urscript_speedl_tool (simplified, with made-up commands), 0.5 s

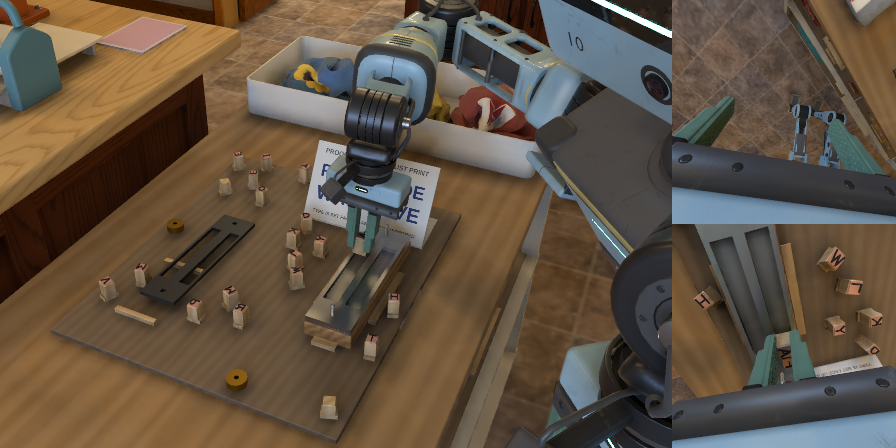R 48 662 862, -6 100 2, -91 -6 42, 15. L 166 408 234, 0 100 0, -23 0 97, 110. Base. Camera 737, 1 59 81, 100 -2 0

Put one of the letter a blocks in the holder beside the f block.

right: speedl(in_tool([-0.008, -0.005, 0.014, 0.06, -0.01, 0.02]), a=5)
right: rq_move(233)
left: speedl(in_tool([0.000, 0.000, 0.000, 0.00, 0.00, 0.00]), a=5)
left: rq_move(0)
set_base([0.000, 0.000, 0.000])
